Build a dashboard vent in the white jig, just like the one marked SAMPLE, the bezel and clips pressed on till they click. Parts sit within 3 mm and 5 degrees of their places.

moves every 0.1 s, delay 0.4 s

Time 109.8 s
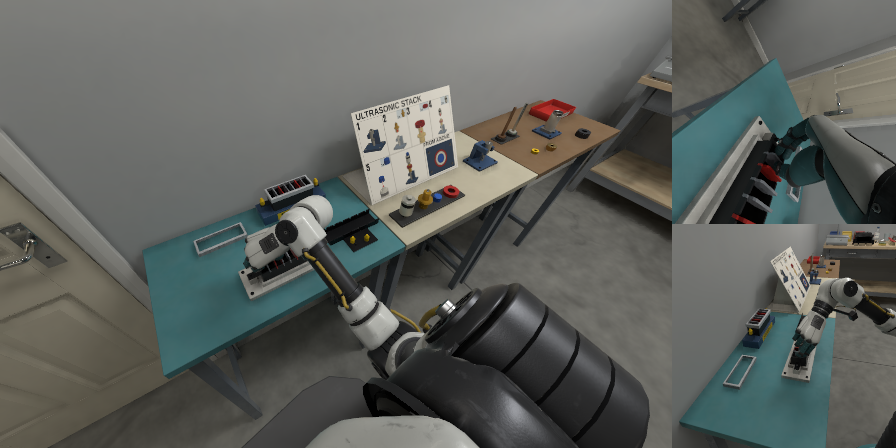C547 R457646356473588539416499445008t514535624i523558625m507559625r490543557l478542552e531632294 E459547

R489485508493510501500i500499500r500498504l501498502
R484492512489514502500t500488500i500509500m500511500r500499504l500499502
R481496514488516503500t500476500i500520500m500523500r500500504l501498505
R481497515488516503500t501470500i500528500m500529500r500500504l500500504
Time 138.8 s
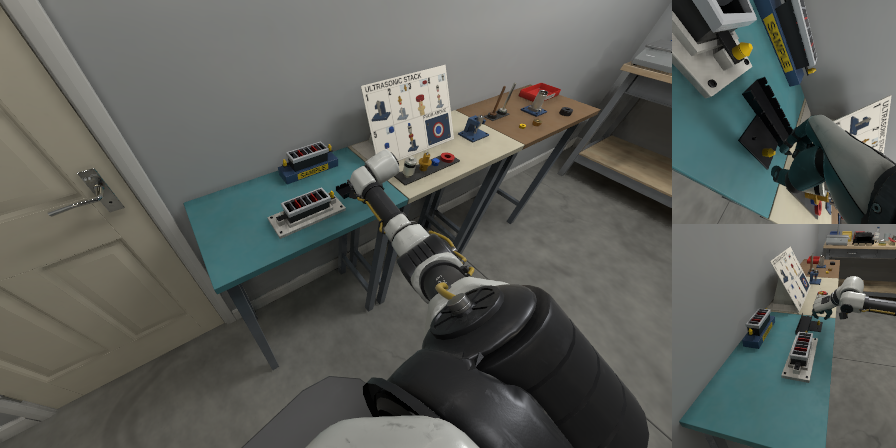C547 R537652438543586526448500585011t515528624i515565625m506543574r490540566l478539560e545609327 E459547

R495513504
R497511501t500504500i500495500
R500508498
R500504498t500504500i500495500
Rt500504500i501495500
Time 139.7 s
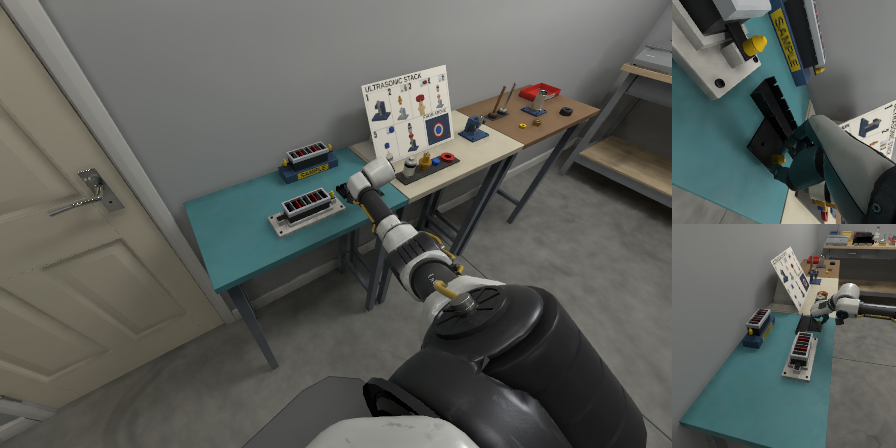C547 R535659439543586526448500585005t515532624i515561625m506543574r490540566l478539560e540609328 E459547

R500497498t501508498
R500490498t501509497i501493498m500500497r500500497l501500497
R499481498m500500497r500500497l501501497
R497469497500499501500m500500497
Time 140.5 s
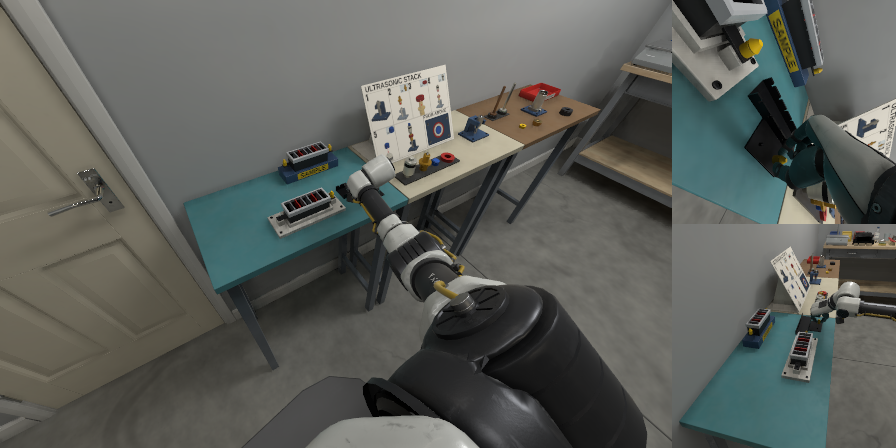C547 R535656439543586526448500585002t515534624i516558625m506544570r490540562l479539556e541609328 E459547

R453477476500496500500t501508498i501492498m500500497r500501498l500501498
R450484475500496500500
R449488474500496500500
R449491474499496500500m500501498r500501499l500501499
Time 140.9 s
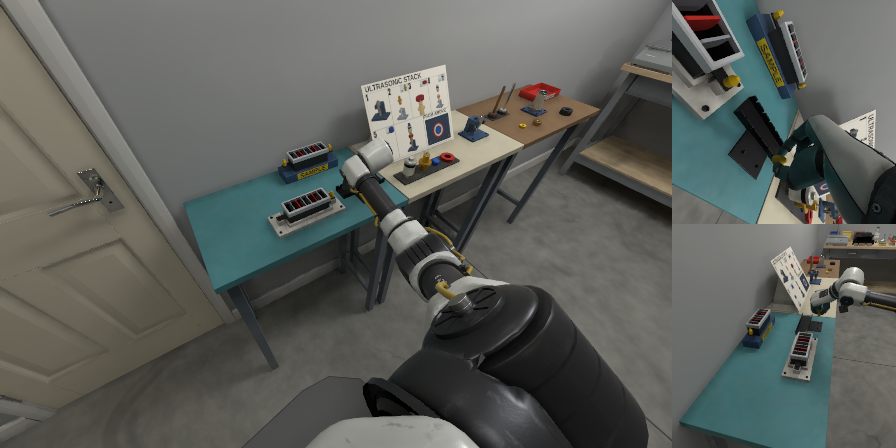C547 R526640435541586529444499583002t515534624i516558625m506544566r490541559l479540553e543610326 E459547

R449494474499496500500
R449496474500496500500
R449498474500496500500
R449500474500496500500
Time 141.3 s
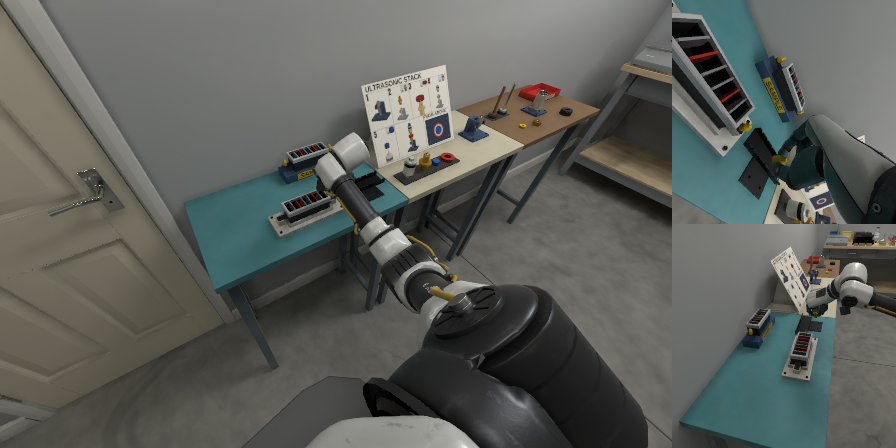C547 R509635427540586531440499580002t515534624i516558625m506544564r490541557l478541551e536614324 E459547

R448501474500496500500
R449504473500496500500
R450507474500496500500
R454514476500496500500r499501499
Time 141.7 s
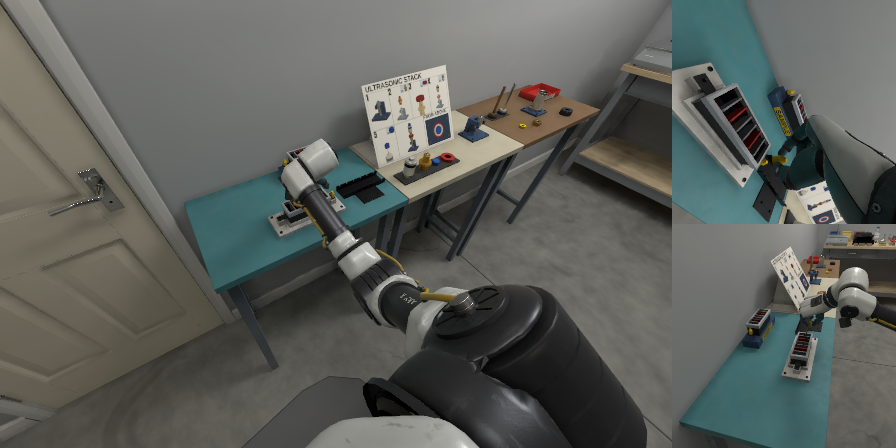C547 R487634416538586533435500576003t515533624i516558625m506545563r490542556l478541551e517619316 E459547

R460520480500496500500
R474525486500497500500
R488524492500498501500
R498516497
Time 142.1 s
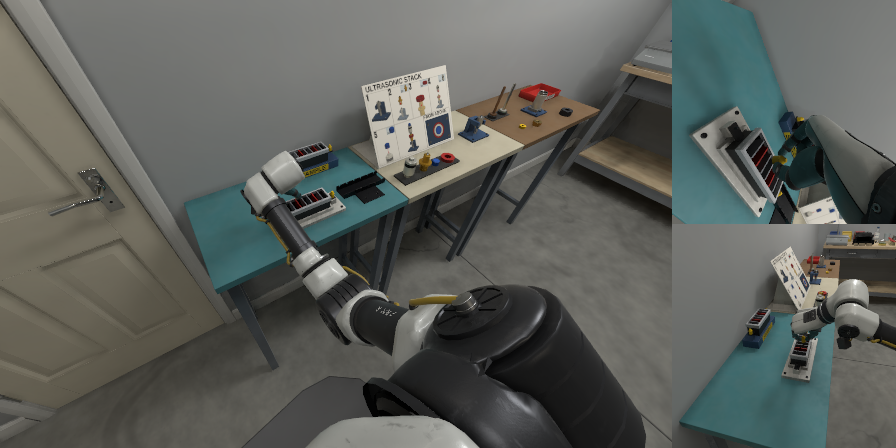C547 R467636406536586535431500572003t515533624i516558625m506545563r490542556l478541551e503619308 E459547

hold
hold
hold
R499500498502499502500
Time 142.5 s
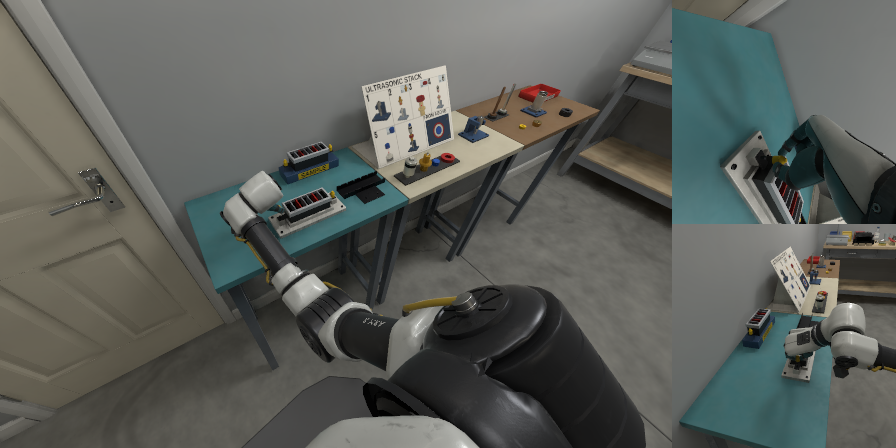C547 R458646402535587536428500570003t515534624i516558625m506545563r490543556l478542551e501621304 E459547

R499502497503499504500
R500505498503499504500
R500505499
R500505499
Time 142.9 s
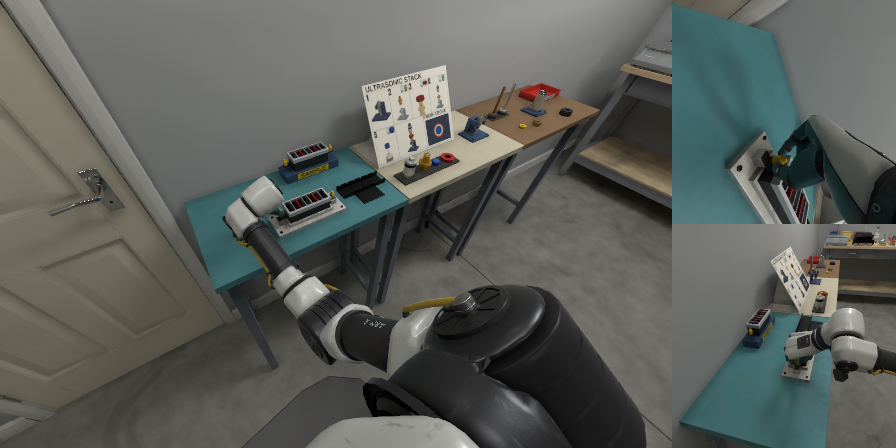C547 R458647402534587536428500570003t515534624i516558625m506545563r490543556l478542551e500621304 E459547

R500505498
R499504498
R499503498
hold
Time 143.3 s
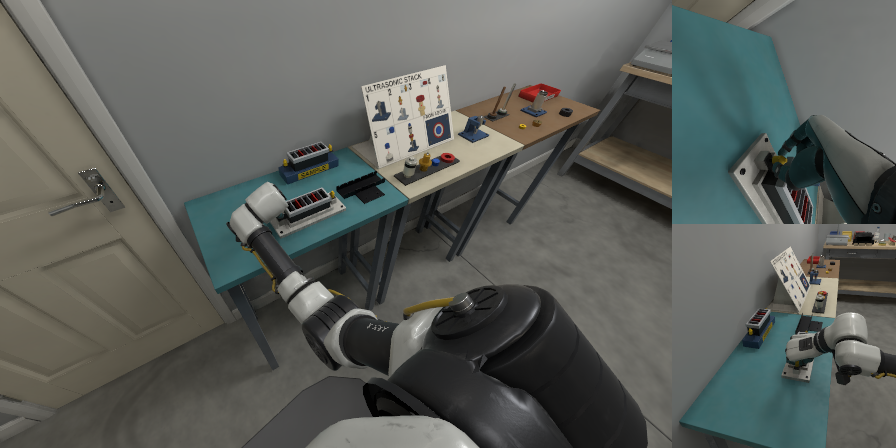C547 R458649402530587539427494569003t515534624i516558625m506545563r490543556l478542551e502623302 E459547

R500500499
R500498499
R500496499
R500495499
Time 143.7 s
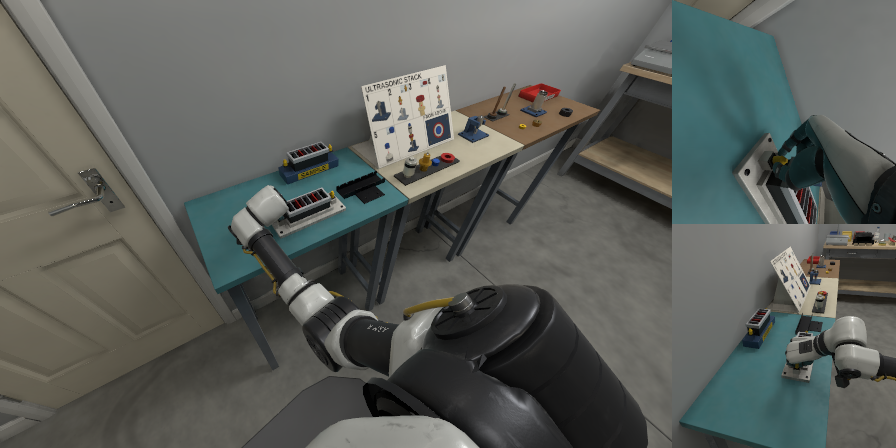C547 R458651402530587539427494569002t515534624i516558625m506545563r490543556l478542551e502623302 E459547

R500494499
hold
R500496498
hold
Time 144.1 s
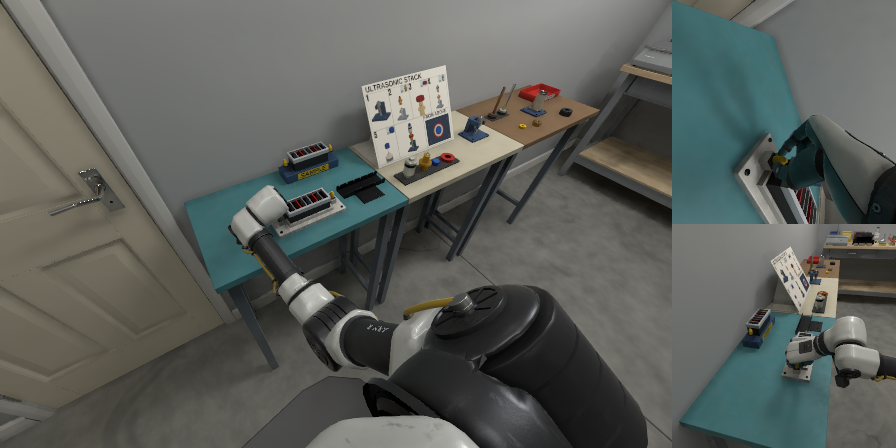C547 R458651402530587539427494569003t515534624i516558625m506545563r490543556l478542551e502623302 E459547

hold
hold
R500500498
R500502498t502506498i501494498
Rt500502500i500498500
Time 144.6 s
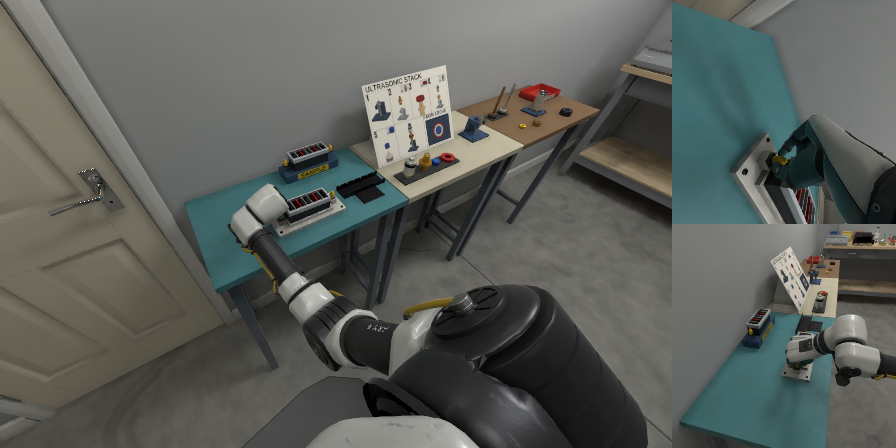C547 R458650402530587539427494569003t515533624i516558625m506545563r490543556l478542551e502623302 E459547

R499498499t500499500i500501500
Rt500497500i500503500
R500496499t500495500i499505500
R500487499t500491500i499510500m500499505r500498504l500499504
R501475498t500494500i499508500m500499504r500499504l500499503
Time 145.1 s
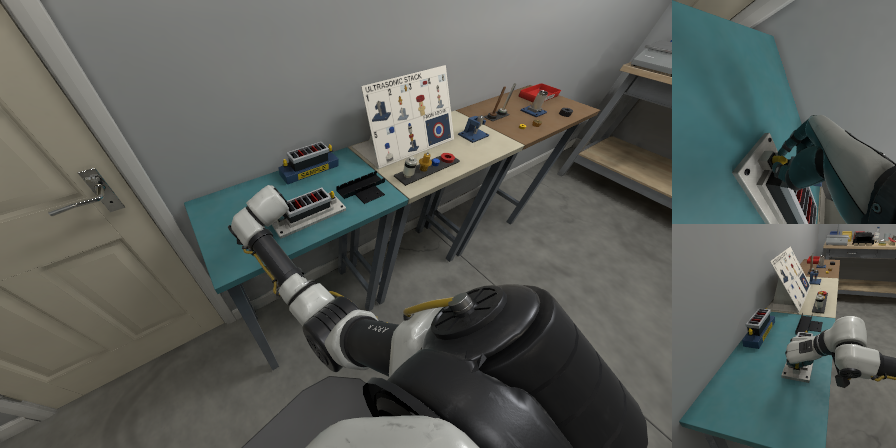C547 R458651402530587539427494569003t515533624i516558626m506545563r490543556l478542551e503623302 E459547

R503461494t500497500m500499508r500498507l501498506
R506454488m500500505l500500503
R513455477r500500504l500501503
R520461466m500500502r500500502l500500502
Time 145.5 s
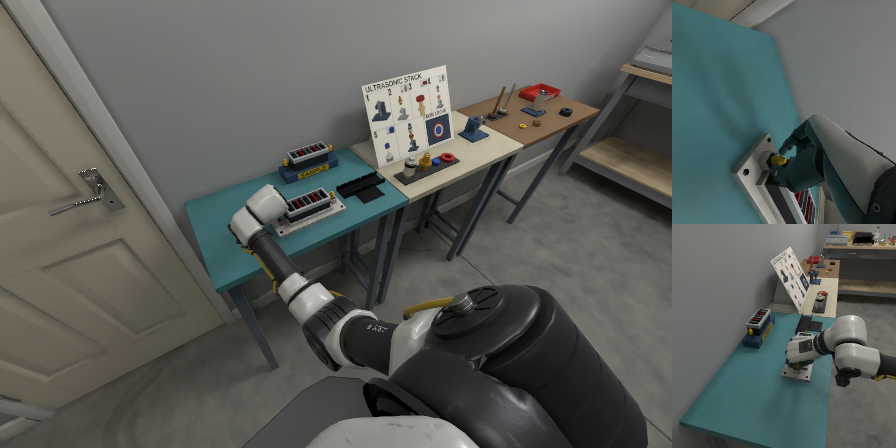C547 R458649402530587539427494569011t515528624i515563626m506544563r490542556l478541551e502623302 E459547

R523472461m500500502r500500502l501500502
R522480464m500500502
R514490477m500500502r500500502l501500501
Rm500500502l500499501
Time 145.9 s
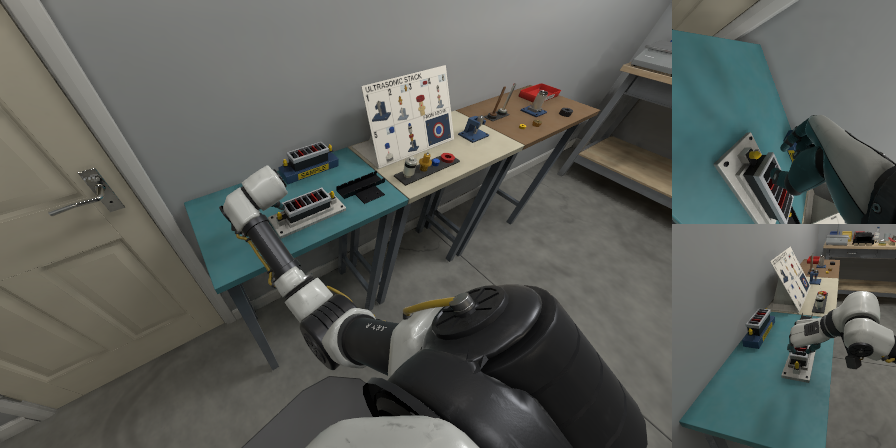C547 R460633398530587540427494568016t515525624i515569626m507544571r490541563l478540557e502622301 E459547

R500499498
Rl500499501
hold
hold
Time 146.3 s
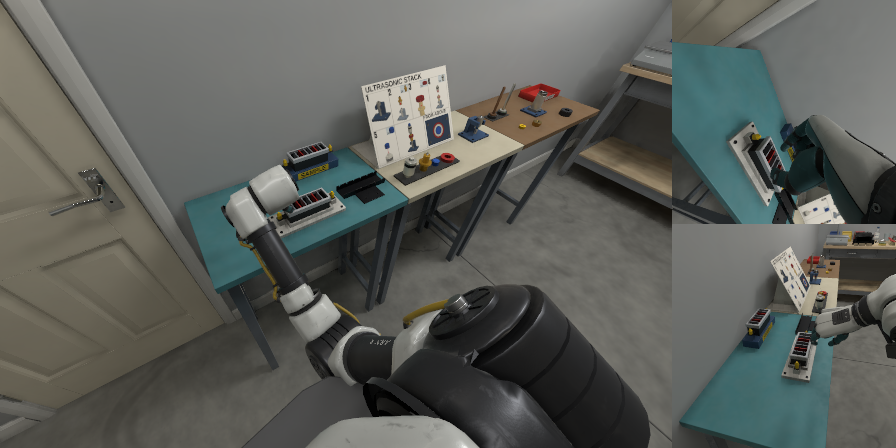C547 R468625386529587540427493568016t515525624i515569626m507543573r490541565l479540559e504627295 E459547

hold
hold
hold
hold
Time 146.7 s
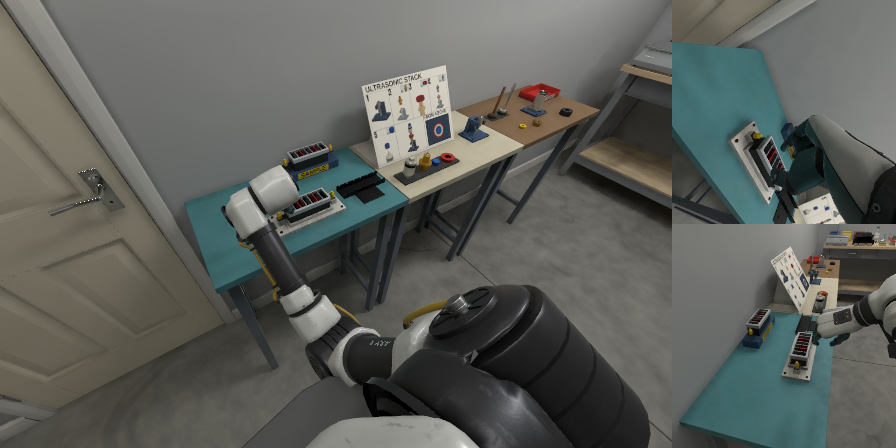C547 R468625385530587539427494569016t515525624i515569626m507543574r490541566l478539560e504627294 E459547

hold
hold
hold
hold
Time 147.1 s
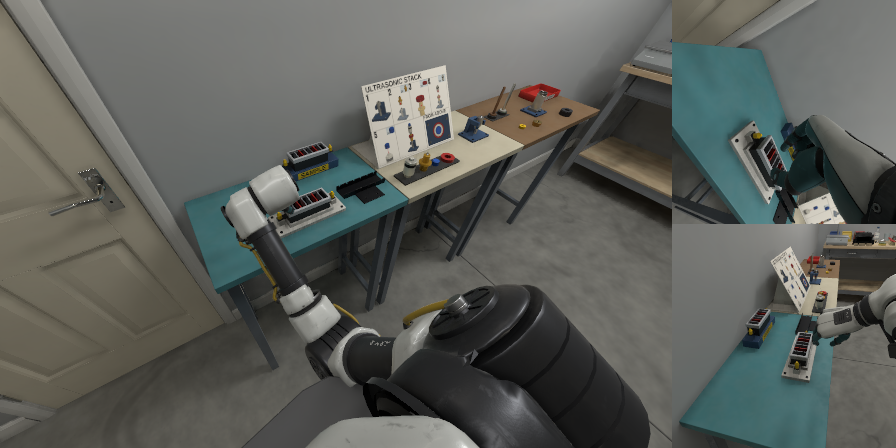C547 R468625385530587539427494569016t515525624i515569626m507543574r490541566l478539560e504627294 E459547

hold
hold
hold
hold
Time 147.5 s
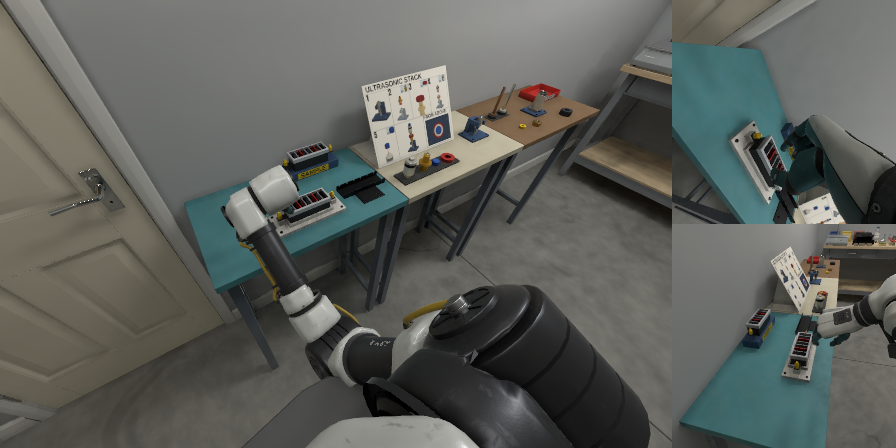C547 R468625385530587539427494569016t515525624i515569626m507543574r490541566l478539560e504627294 E459547

done
